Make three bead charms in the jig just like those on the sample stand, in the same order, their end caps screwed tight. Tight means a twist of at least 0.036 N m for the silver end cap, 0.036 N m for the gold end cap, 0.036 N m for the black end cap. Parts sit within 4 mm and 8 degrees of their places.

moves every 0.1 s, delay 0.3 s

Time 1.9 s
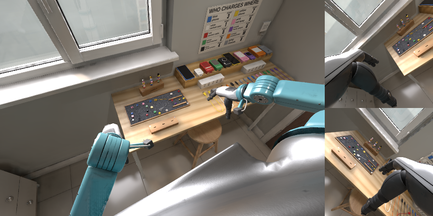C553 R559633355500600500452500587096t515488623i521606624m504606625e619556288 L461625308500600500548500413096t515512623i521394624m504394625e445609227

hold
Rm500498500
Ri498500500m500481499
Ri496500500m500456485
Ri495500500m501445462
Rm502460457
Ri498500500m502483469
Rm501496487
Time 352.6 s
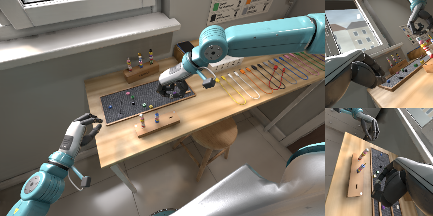C553 R508602338507600498403507521001t518535606i519557607m506545564e598535322 L446615320531559575500579438002t515462624i521445625m504444625e413601200

R486502485499507500500
R490502490500504500500
R495503496500502500500
R499505499
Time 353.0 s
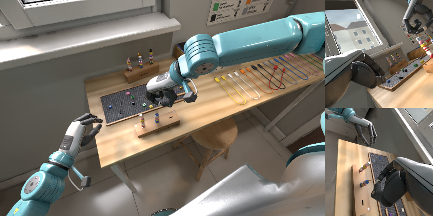C553 R499601329506600497407507536001t518535606i519557607m506545564e591536326 L446615320531559575500579438002t515462624i521445625m504444625e413601200

R501505501e498498500
R500505500
hold
R500502500
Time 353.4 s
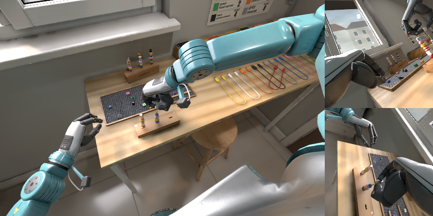C553 R497602328506600497408507538001t518535606i519557607m506545564e588537327 L446615320531559575500579438002t515462624i521445625m504444625e413601200

R500501501
hold
hold
hold
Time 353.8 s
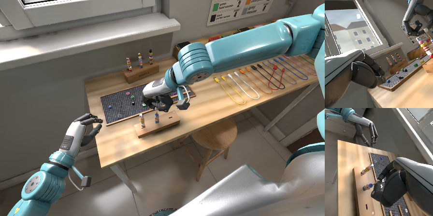C553 R497604328506600497408507538001t518535606i519557607m506545564e588537328 L446616320531559575500579438002t515462624i521445625m504444625e414602200

R500500500499500498500
R500500500496500495500
R499500501493500492500
R499500500491500490500
R499500500490500489500
R499500500491500489500
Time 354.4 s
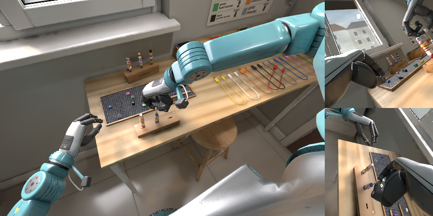C553 R497604328509599494408511538001t518535606i519557607m506545564e586537328 L445615320531559575500579438002t515462624i521445625m504444625e414602200

R499501500493500491500
R499501500496500495500
R500502500498500498500
R500503500
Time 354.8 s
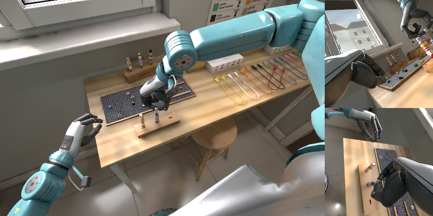C553 R497604328524595481411529535001t518535606i519557607m506545564e579534331 L446615320531559575500579438002t515462624i521445625m504444625e414602200

R500504500
R500504500
R500503500
R500502500
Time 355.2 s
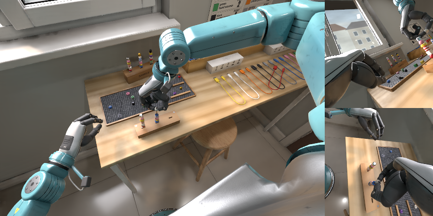C553 R497605327528593478413535534001t518535606i519557607m506545564e576534332 L446615320531559575500579438002t515462624i521445625m504444625e414602200

hold
hold
hold
R501500501
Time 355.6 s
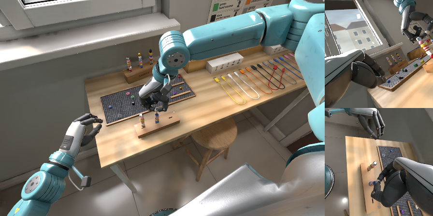C553 R497606327528593478413535534001t518535606i519557607m506545564e576535332 L446615320531559575500579438002t515462624i521445625m504444625e414602200

R501501501
R501501501
R500502501
R500503501
R500503500
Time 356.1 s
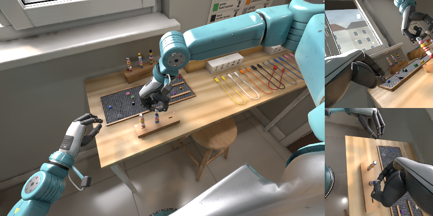C553 R498606328528593478413535534001t518535606i519557607m506545564e576535332 L446615320531559575500579438002t515462624i521445625m504444625e414602200

R500504500
R500504500
hold
hold
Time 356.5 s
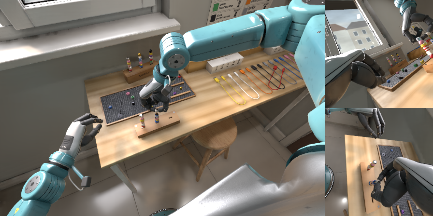C553 R498607328528593478413535534001t518535606i519557607m506545564e576536332 L446615320532559575500579438002t515462624i521445625m504444625e414602200

hold
Rt500502499i500498499
Rt499500500i500499500
Rt500499500i500501500
Rt500498500i500502500
Rt501497501i500503500
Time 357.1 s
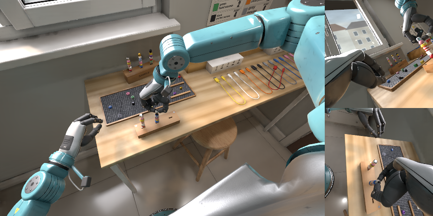C553 R498608328528593478413535534001t518535606i519557607m506545564e576536332 L446615320531559575500579438002t515462624i521445625m504444625e414602200

Rt501496501i500503500
Rt500496501i499506500m500499504
Rt499498500m500499507
Rm500499507
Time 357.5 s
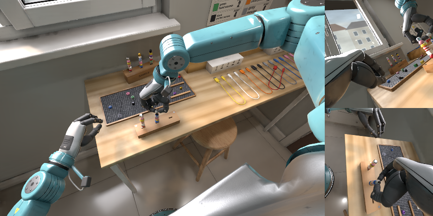C553 R498608328528593478413535534005t518532606i519559608m506545564e576536332 L446615320531559575500579438002t515462624i521445625m504444625e414602200

Rm500500505
Rm500500503
Rm500500502
hold
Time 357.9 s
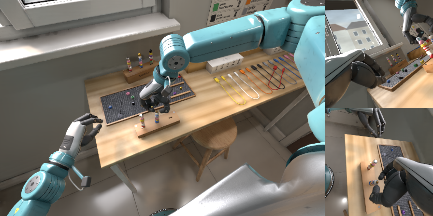C553 R498608328528593478413535534010t518529607i518564608m506544570e576536332 L446615320531559575500579438002t515462624i521445625m504444625e414602200

Rm500500501
hold
R500499500
R500494499
R501489500
R504488508501500501500
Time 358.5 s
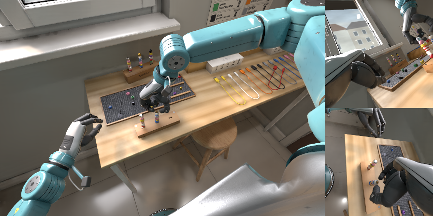C553 R498608328528593478413535534010t517529607i518565608m506543574e576536332 L446615320531559575500579438002t515462624i521445625m504444625e414602200

R509490517502499502500
R513494526503497505500
R516499530504496506500e521499492
R518502533504496507500
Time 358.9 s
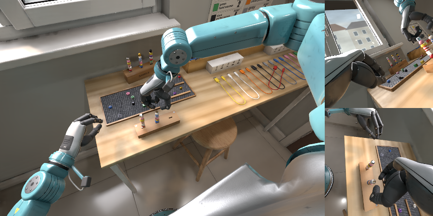C553 R498605329528594478412534534010t517529607i518565608m506543574e577535332 L446615320532559575500579438002t515462624i521445625m504444625e414602201

R519502533505497507500
R520503533505497507500
R519504533505496506500
R519506533504496506500
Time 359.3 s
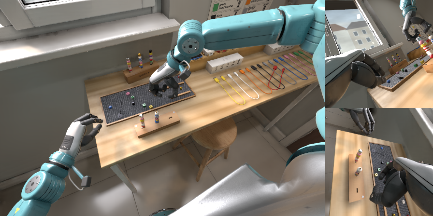C553 R505604343520597485408524531010t517529607i518565608m506543574e585535329 L445616321532559575500579438002t515462624i521445625m504444625e414602201

R519507533504496506500
R521508533504497506500
R521510532505497506500
R518511529505497506500
